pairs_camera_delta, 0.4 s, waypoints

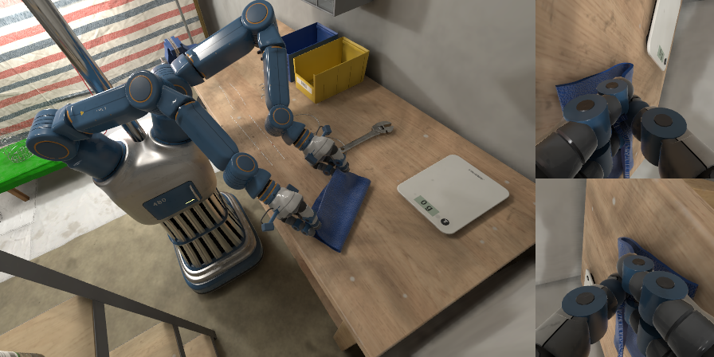R 109 110 637, 81 59 6, -31 33 89, 0, tips 0 -6 117, 20 3 117, -17 8 120. L 206 -31 723, 81 58 6, 31 -34 -89, 0, tips 0 5 116, 19 -2 117, -19 -7 119. Camera 642, -14 -59 -80

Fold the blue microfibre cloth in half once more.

R: position x=-8 y=-1 z=+19 rotation rx=+2.2 ry=-0.9 rz=+3.9 thumb thumb_x=+0 thumb_y=+15 thumb_z=-11 index index_x=-6 index_y=-8 index_z=-5 middle middle_x=+2 middle_y=-14 middle_z=-8 | L: position x=+6 y=+1 z=+13 rotation rx=+2.1 ry=-0.9 rz=+3.9 thumb thumb_x=+0 thumb_y=-12 thumb_z=-8 index index_x=-3 index_y=+5 index_z=-2 middle middle_x=+4 middle_y=+10 middle_z=-5
